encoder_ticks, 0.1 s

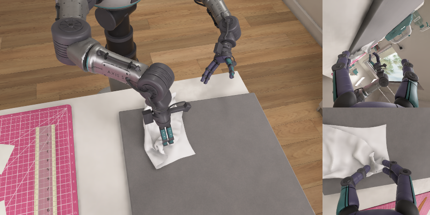R joints 104 55 73 63 -87 -76 49, 436 -381 921, 22 -9 -97, 73 -65 23, 20, tips 0 -16 96, 8 15 97, -8 15 97. L joints 73 1 103 46 132 34 -24, 466 -133 921, 23 -93 -29, 74 -3 67, 83, tips 0 50 95, 8 -49 96, -8 -49 96. Torso joints 275. Camera 583 -679 1510, -28 51 -82, 85 52 3
3234,2673,2875,2763,1058,1178,2601,20,0,-16,96,8,15,97,-8,15,97,2876,2057,3225,2577,3547,2439,1779,83,0,50,95,8,-49,96,-8,-49,96,275

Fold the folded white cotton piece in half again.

3224,2660,2872,2741,1067,1175,2602,20,0,-17,96,8,16,96,-8,16,97,2876,2058,3225,2577,3546,2439,1780,83,0,50,95,8,-49,97,-8,-49,97,275
